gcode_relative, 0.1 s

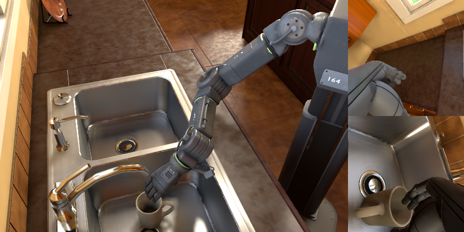R 548 -408 122, -9 -33 -94, 96 -27 0, 41, tips 13 13 104, 18 66 105, 3 66 105, -10 66 102, -23 68 91. L 538 -13 587, 0 0 -100, -100 0 0, 81, tips 13 10 103, 18 -89 104, 3 -90 105, -11 -90 102, -24 -88 86. Camera 1004 -115 943, -64 -35 -68, -48 88 0

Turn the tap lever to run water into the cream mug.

T1 G91 G1 X0.4 Y0.0 Z0.3 A0.0 B0.0 C0.0 S41.0
